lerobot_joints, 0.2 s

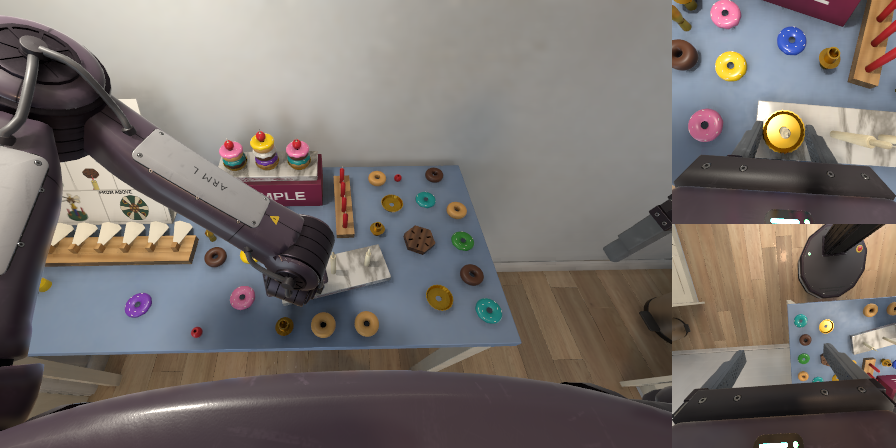R joints 32 130 -15 130 -84 40 116, 280 -411 325, 0 0 -100, 0 100 0, 110. L joints 102 7 -128 121 -66 -29 34, 383 70 49, 42 9 -90, 21 -98 0, 58. Torso joints 755. Base. Head -2 56. Camera 125 -5 633, 56 -2 -83, -4 -100 0
{"right_j1.pos": 32.5, "right_j2.pos": 129.6, "right_j3.pos": -14.9, "right_j4.pos": 130.5, "right_j5.pos": -84.0, "right_j6.pos": 39.6, "right_j7.pos": 115.9, "right_grip.pos": 100, "left_j1.pos": 102.4, "left_j2.pos": 7.4, "left_j3.pos": -128.4, "left_j4.pos": 121.4, "left_j5.pos": -65.7, "left_j6.pos": -29.0, "left_j7.pos": 33.9, "left_grip.pos": 53, "t1.pos": 754.5, "forward.pos": 0.0, "left.pos": 0.0, "turn_left.pos": 0.0, "pan.pos": -2.1, "tilt.pos": 56.1}

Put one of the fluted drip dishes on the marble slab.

{"right_j1.pos": 32.5, "right_j2.pos": 129.6, "right_j3.pos": -14.8, "right_j4.pos": 130.5, "right_j5.pos": -84.0, "right_j6.pos": 39.6, "right_j7.pos": 115.9, "right_grip.pos": 100, "left_j1.pos": 101.6, "left_j2.pos": 7.2, "left_j3.pos": -129.0, "left_j4.pos": 120.7, "left_j5.pos": -65.2, "left_j6.pos": -29.7, "left_j7.pos": 33.5, "left_grip.pos": 50, "t1.pos": 754.5, "forward.pos": 0.0, "left.pos": 0.1, "turn_left.pos": 0.0, "pan.pos": -2.1, "tilt.pos": 56.1}
